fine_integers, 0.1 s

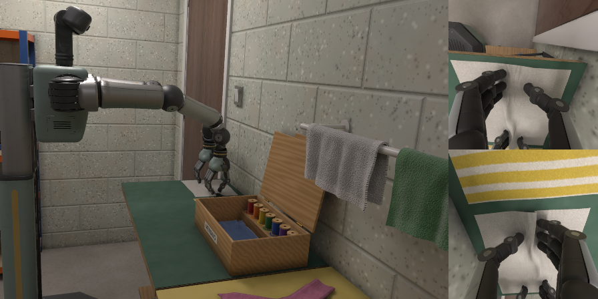R 673 -74 19, 0 0 -100, -100 1 0, 21, tips 0 -8 144, 23 32 147, 0 31 147, -23 32 148. L 675 95 18, -1 -1 -100, 100 0 -1, 29, tips 0 10 145, 23 -37 146, 0 -37 147, -23 -45 148. Base. Camera 126 -1610 527, 34 92 -20, 94 -33 6
67285,-7439,1924,-22076,22310,52,2085,0,-753,14358,2303,3183,14729,0,3102,14651,-2303,3228,14756,67479,9470,1823,22207,22182,-287,2883,0,966,14466,2303,-3668,14636,0,-3687,14662,-2303,-4496,14764,0,0,0

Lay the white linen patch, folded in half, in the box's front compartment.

67357,-7443,1878,-22071,22313,48,1148,0,-646,14293,2303,2540,14726,0,2191,14444,-2303,2570,14753,67665,9440,1591,22144,22174,-147,2912,0,1016,14474,2303,-3594,14631,0,-3627,14658,-2303,-3741,14779,-1,-25,-1
